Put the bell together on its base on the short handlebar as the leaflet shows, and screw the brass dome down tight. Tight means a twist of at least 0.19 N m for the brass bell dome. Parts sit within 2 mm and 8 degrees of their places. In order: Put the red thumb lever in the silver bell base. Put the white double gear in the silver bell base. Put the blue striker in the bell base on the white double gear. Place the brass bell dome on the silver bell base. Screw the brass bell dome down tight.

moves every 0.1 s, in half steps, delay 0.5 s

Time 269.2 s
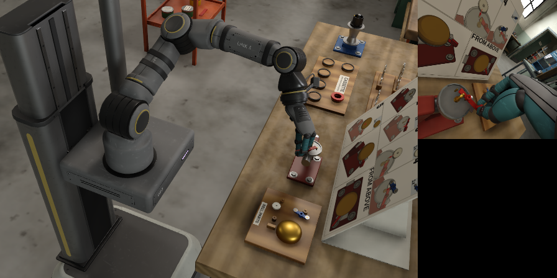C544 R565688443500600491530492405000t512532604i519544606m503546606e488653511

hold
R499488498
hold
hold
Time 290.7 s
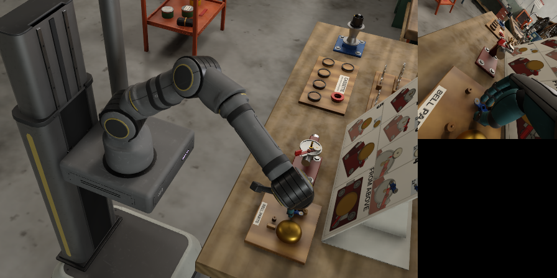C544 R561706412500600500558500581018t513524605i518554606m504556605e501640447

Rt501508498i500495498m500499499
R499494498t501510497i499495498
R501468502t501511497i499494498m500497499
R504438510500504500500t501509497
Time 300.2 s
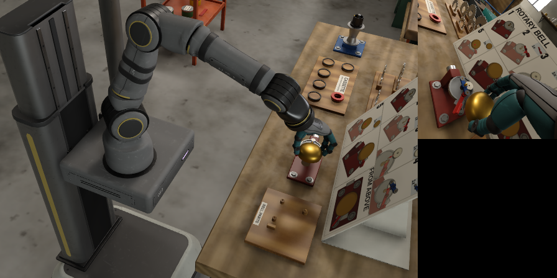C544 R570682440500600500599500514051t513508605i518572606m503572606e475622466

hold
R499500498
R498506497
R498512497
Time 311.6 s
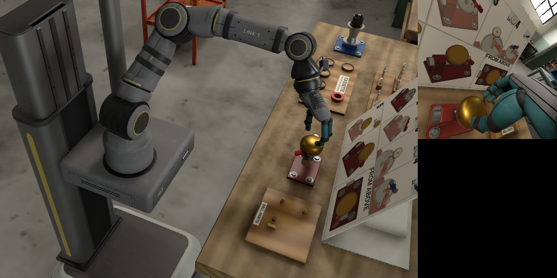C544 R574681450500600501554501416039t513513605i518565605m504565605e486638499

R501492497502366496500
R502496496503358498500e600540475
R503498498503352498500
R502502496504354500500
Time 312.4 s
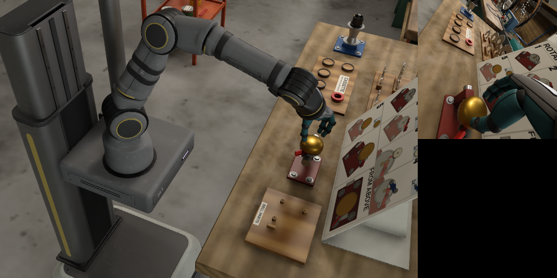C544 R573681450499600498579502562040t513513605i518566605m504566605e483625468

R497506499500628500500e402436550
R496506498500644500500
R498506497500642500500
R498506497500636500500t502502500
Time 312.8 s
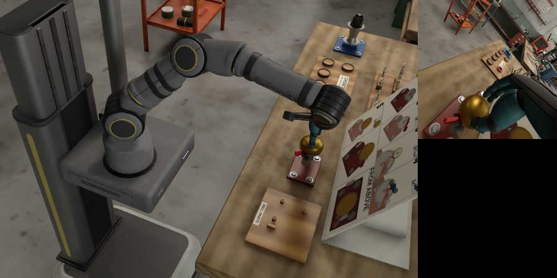C544 R573684450500600499532501595040t513513605i518566605m504566605e499635461

R501508497500632500500m500497500e446486546
R501508497500632500500e480510585
R501506497500636500500i500497500m499496500e516542634
R501504497500642500500m499495501
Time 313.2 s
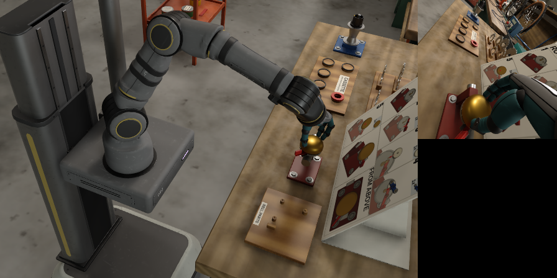C544 R573685450500600499587501550042t512512605i518567605m504568605e486627468

R499502498499646498500i500496500
R499502498497648499500t499502500
R499504498498648501500m500495500
R502504499498650501500t499502500
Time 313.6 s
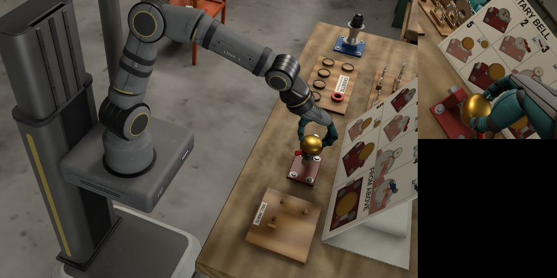C544 R574685450499600501596501472043t514512605i518568605m504568604e475623476

R499506498498632501500
R499506498498586501500t499502499
hold
Rm500496499
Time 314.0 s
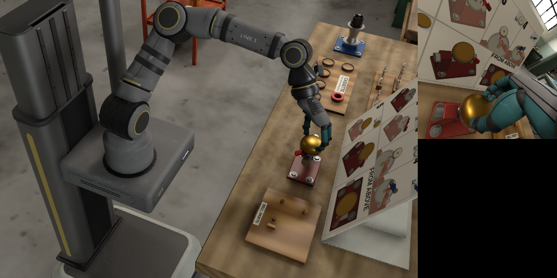C544 R574684450500600501541500409041t514513605i518566605m503567606e485638500

Ri499498500m500496499
hold
R500498500t500503500i499499500
R500484500
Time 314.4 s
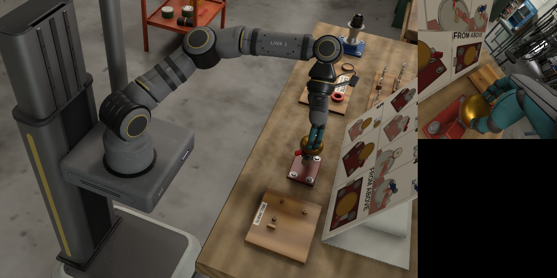C544 R574685449500600499474499404041t512512604i518565605m503566606e503653497

R500474500502482499500
R500476500502436499500t500502501i500499500e449462535
R500486500502392499500t500499500i501501500m500502500
R497496499500364500500t500498500m500503500
R496500498500354500500
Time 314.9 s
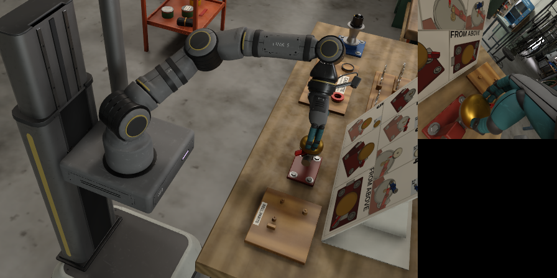C544 R574685449500600499472499404040t512512604i517565605m503566605e504654496

R496502498498352501500m500502500
R497504499500354500500
R499506498500356500500
R499502498501358497500
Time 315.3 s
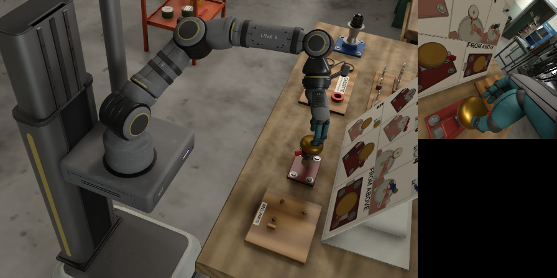C544 R574681450500600501513501401037t512514604i518565605m503563605e497649500

R499494498502362496500
R499488498501364494500
R502490499502360496500
R503496498503354498500e605546472
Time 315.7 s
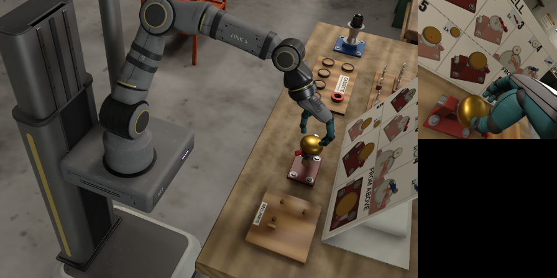C544 R573682450498600501585502447040t512513604i518565605m503566605e479629491

R502498496504352500500
R502504496504360500500
R500518496504402500500
R498530497504456500500
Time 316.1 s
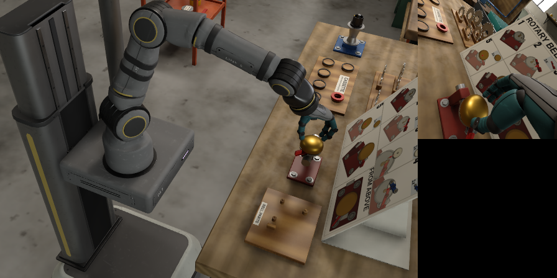C544 R573682450498600499596502527040t512513604i518565605m503566605e476623470

R497526499503532501500e480484517
R497514499500594500500e431450541
R499506498500632500500e399434549
R498506497500644500500m500499501
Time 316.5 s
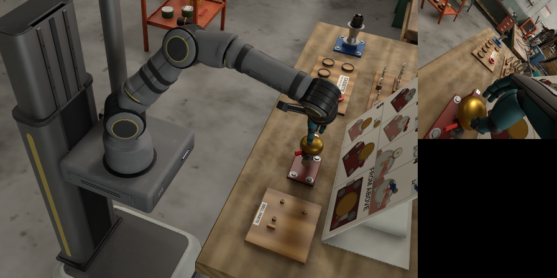C544 R574682450500600498543502590040t512513604i518565605m503566605e495632464

R498506497502642499500t502502501i499500500
R498508497500636500500
R499510498500632500500t502502501e452492556
R501510497500632500500i500498500m500496501e491520602
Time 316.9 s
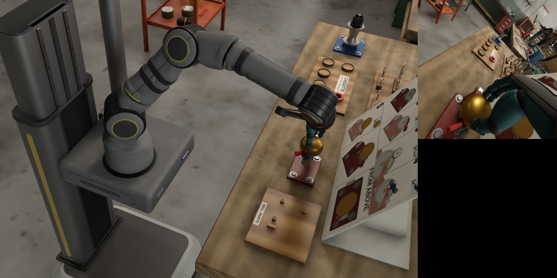C544 R574685450500600499561501579042t511512604i518566605m503567605e495632465

R502508499500636500500t501501500i500497500e525556649
R502506499500642500500m500496501
R500506500500646500500m500496501
R500506500498648501500i499497500
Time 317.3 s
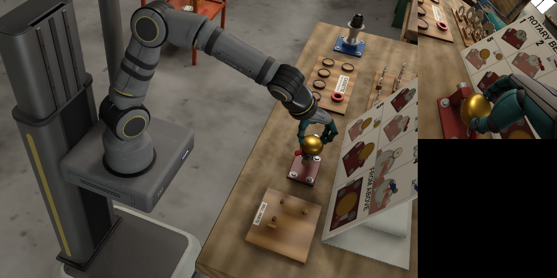C544 R573685450499600500600501507043t512513605i518568605m503568605e477623471

R500506500498650501500t500503499m500496500
R501508497498650501500m500495500
R499500498500624500500t499502499
R499484498500576500500m500495499
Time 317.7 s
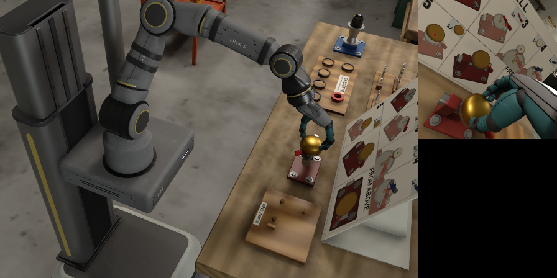C544 R574685450500600501573500432042t514512605i518567605m503567605e479630492

R500476500501506502500t499503500
R500478500501434502500t500502500i501499500e448464533
R497488499500384500500t500500501i501501500m500502500e403434549
R496494498500360500500t500498500m500503500e382410527
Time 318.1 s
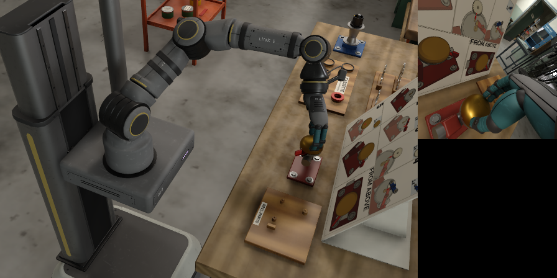C544 R574685450501600500493500400041t513512604i517566606m503567606e497650502

R496498498500354500500m500503500
R498502497500352500500t500499500i500501500
R499504498500354500500
R499506498502356499500
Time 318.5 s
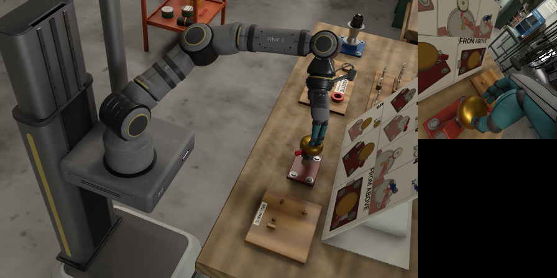C544 R574682450500600500496500400036t513515604i517564605m503562605e501652498

R499500498501360497500
R499492498502362496500
R499488498502362496500
R501492497502360496500e582528469
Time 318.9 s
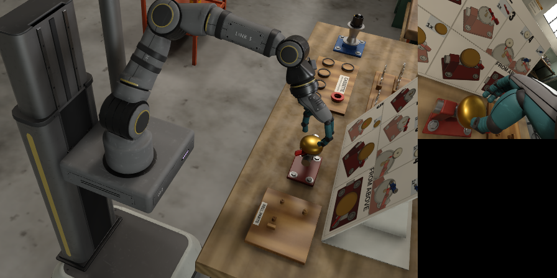C544 R573681450499600501574501433040t512513604i518565605m503565605e482634497

R503496498503356498500
R503498498503352498500
R500506496504366500500
R499522494504410500500
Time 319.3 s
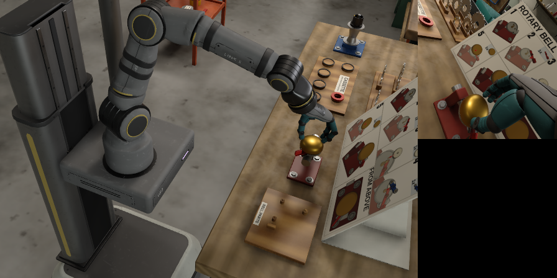C544 R573682450498600499599502511040t512513605i518566605m503566605e475623472

R498532497504472500500
R499524498503546501500
R498510501500604500500e423444543
R499506498500636500500e397436550
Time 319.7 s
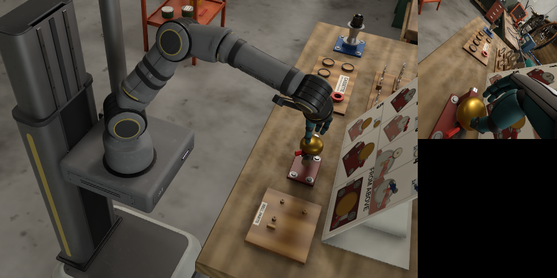C544 R573681450500600498556502583040t512513605i518566605m503566605e491629467

R499506498500646500500
R498508497501644502500
R498508497501640502500t502502500
R500510496500638500500t502502500m500497501e462500576
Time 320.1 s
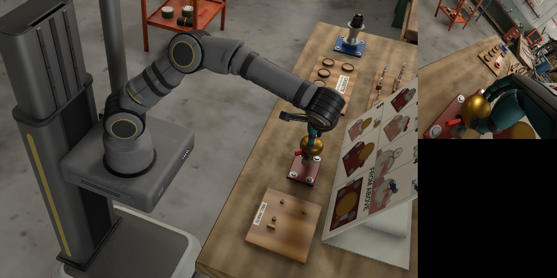C544 R573685450500600500547500588042t512512604i518566605m503567605e498634463

R501510497499638498500i499498500m500496501e503534628
R499506498499642498500i499497500m500495501
R500504500500646500500
R501504497500648500500t499502500i500497500m500495501
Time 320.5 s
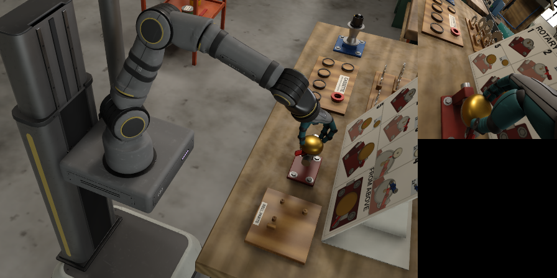C544 R573685450499600500598501522043t512512605i518567605m503568605e480624471

R501506497498650501500
R499506498498650501500i500497499m500495500
R499506498498644501500t499502500
R499492498500606500500
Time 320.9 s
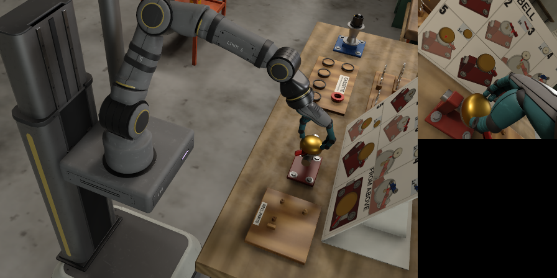C544 R574685450500600501582500442042t514512605i518567606m504568605e477628488

R499478498501552502500t499503500
R498474501503476501500m499495499e484486508
R499482498500412500500t500500499i500501501m500500499
R497492499500370500500t500499500m500503500
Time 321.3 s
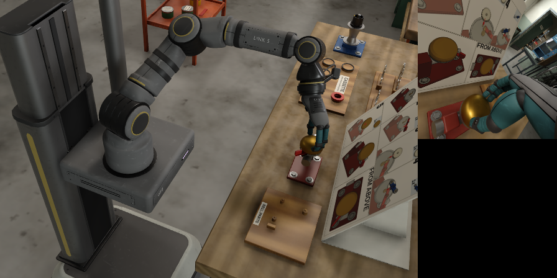C544 R574685450501600500507500400041t513512605i518566605m504567606e494648503

R496498498500356500500t500498500
R496500498500352500500
R497504499499352498500m500501500
R499506498500352500500
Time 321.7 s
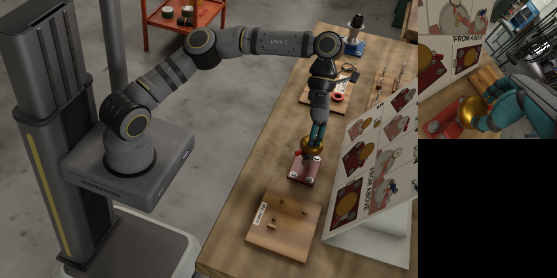C544 R574682450500600501485501401036t513515605i518564605m503562605e504654497

R499506498500354500500e452420337
R501496497501356497500
R498490497502358496500
R501488497502356496500
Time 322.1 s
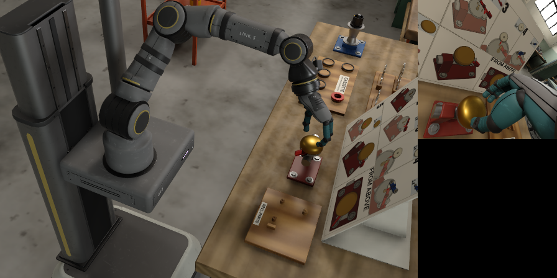C544 R574681450499600501565501424039t512513604i518565606m503566606e485638500

R501494497502354496500e598542464
R503498498505352497500
R501500497504354500500
R500500496504390500500
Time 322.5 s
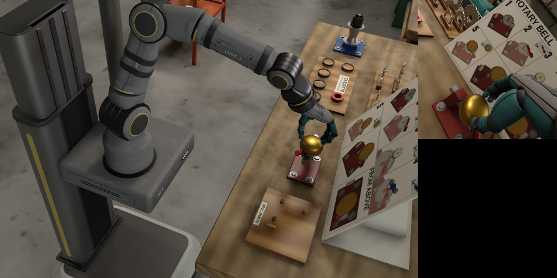C544 R573683450497600500600503501040t512513605i518565606m503566605e475623476

R497500495504440500500
hold
hold
R501500497
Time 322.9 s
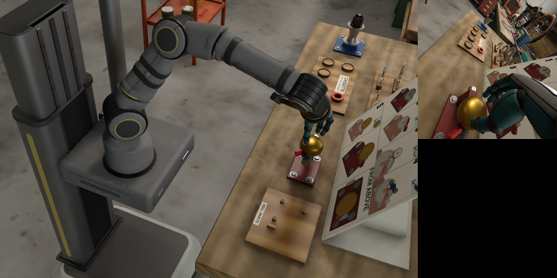C544 R573681450500600498563502578040t512513605i518565606m503566605e489628468

hold
hold
R499512498
R499528498500502500500
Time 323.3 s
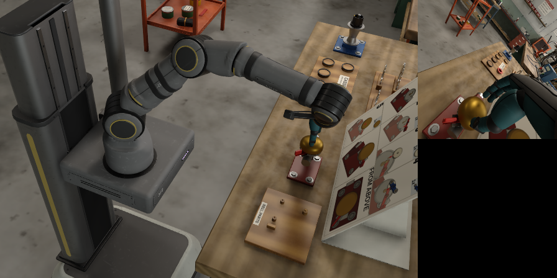C544 R573681450500600500530500595040t512513605i518565606m503566605e500636461

R500528500500540500500
R500516500498588501500e437448542
R499508498498628501500e404434553
R499506498500642500500e391438548
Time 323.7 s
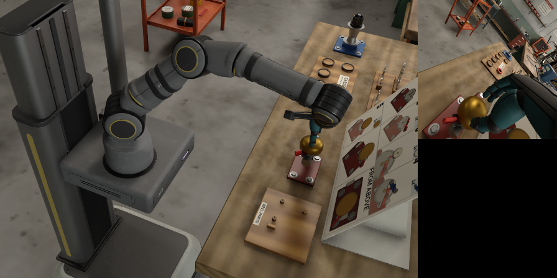C544 R573682450500600500531500595040t512513605i518565606m503566605e500637461

R498508497500644500500t501501500m500499500
R498508497500640500500
R499510498500638500500t502502500i500499499e448490561
R501510497500638500500m500496500e488522612
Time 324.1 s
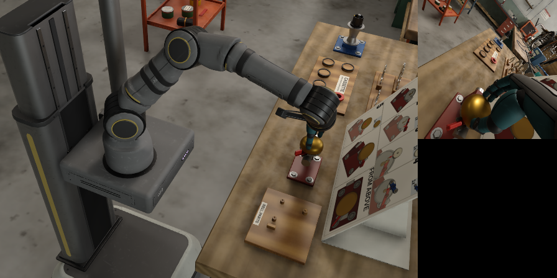C544 R573685450500600499558500582042t512512604i518566606m504567605e496633464

R500506500500640500500i500497499m500496501e526564658
R500504500498644501500
R500504500498646501500i499497500m499496501
R500504500498648501500t499502500m499495501
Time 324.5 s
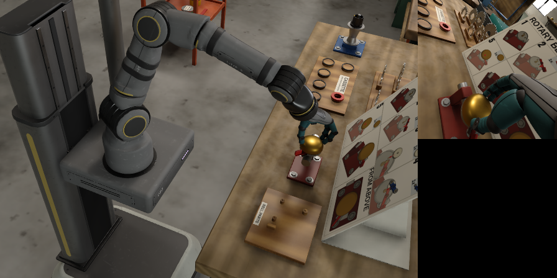C544 R573685450499600500600501509043t512512604i518568606m504568605e478624472

R499506498500650500500i499497501
R499506498500650500500
R499500498498622501500t499502500
R499484498499574503500i500497500
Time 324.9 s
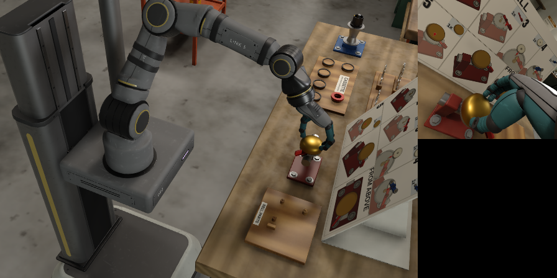C544 R574685450500600501573501432042t514512604i518567605m504568605e480631494

R498476501501504502500m500496499
R498478501503434501500t500501500e449464535
R497488499500384500500t500499500i501501500m501501500
R497496499500362500500i501502500m501503500
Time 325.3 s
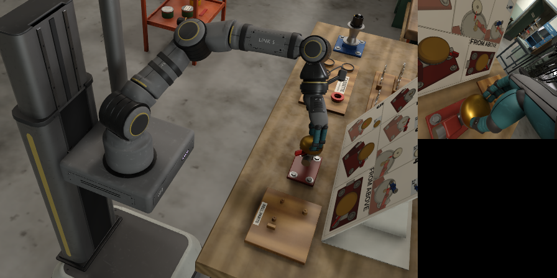C544 R574685449501600500493501400041t513513605i517566606m503567606e497651503

R496498498499354498500m500503500
R496502498499354498500i500501500
R498504497499352498500
R499506498500352500500e438404338
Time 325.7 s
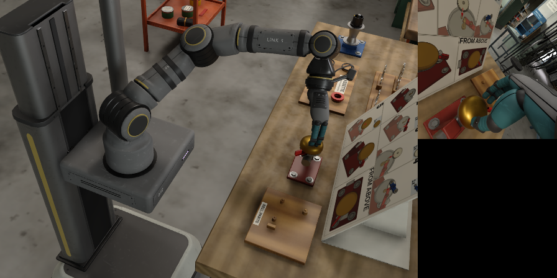C544 R574682450500600501497501400036t513514605i517564606m503563605e502653499

R499500498500354500500
R499494498501356497500
R501488497502356496500
R501492497502354496500
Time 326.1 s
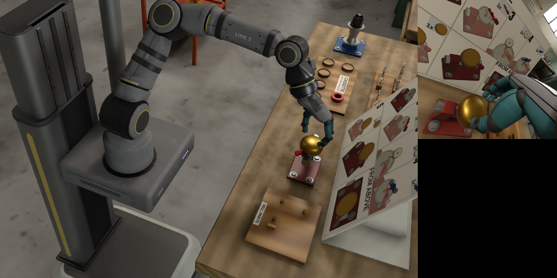C544 R573682450499600501574501433040t512513605i518565606m503566605e483636499

R503496498503352498500e611552463
R502498496503352498500
R500508496504374500500
R497524495504420500500
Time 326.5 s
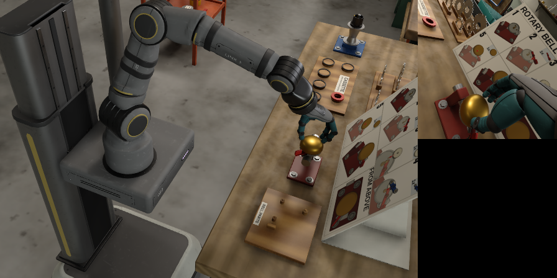C544 R573682450497600499599503514040t512513605i518565606m503566605e476623474

R498532497504488500500
R500522500503560501500e459470528
R500510500501612502500e417442548
R499506498501640502500t501501500e394436550
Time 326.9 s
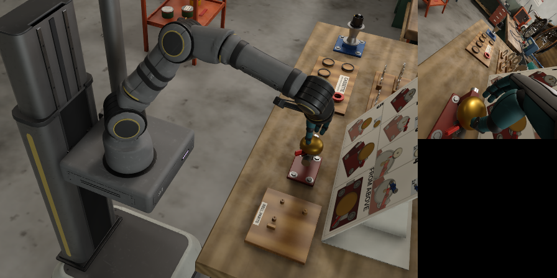C544 R574681450500600498552502585040t512513605i518565606m503566605e492630466

R498508497500646500500
R498508497500646500500t502502500
R499510498500644500500m501498500e434484556
R501510497500644500500e476516605
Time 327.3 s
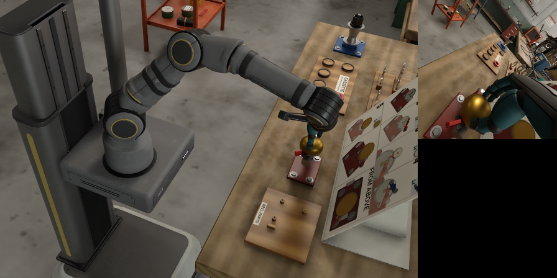C544 R573685450500600500551500586041t512512605i518566606m503567605e497634464

R500508500500646500500i499498499m500496501e517558655
R500504500500648500500t501502500
R500504500499650498500i499497499m500496501
R502504499498650501500
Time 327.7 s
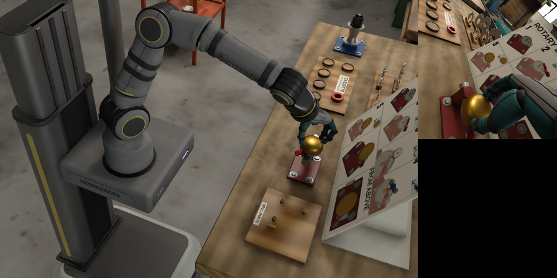C544 R573685450499600500599501517043t512512604i518567606m503568605e479624471

R501506497498650501500t500502500m500495500
R501506497498650501500i500498500
R499500498498632501500i500498501
R499486498500586500500t500503500m500495500
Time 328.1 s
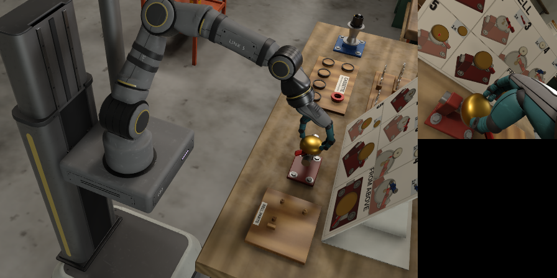C544 R574685450500600501576501436042t513512605i518567605m504568605e479631493

R499476498500520500500
R498476501502446499500e458472531
R498486501500392500500t499499500i500501500m500501500
R497494499500364500500m500503500
